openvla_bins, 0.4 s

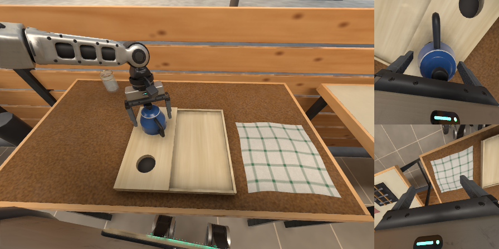R 401 4 185, 0 62 78, -99 -12 9, 110. L -122 -21 509, 8 79 61, -95 24 -19, 110. Base. Head 9 52. Camera 450, 0 -62 -78

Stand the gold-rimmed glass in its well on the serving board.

128 128 128 128 128 128 255 127 114 117 128 128 128 255 128 128 128 128 128
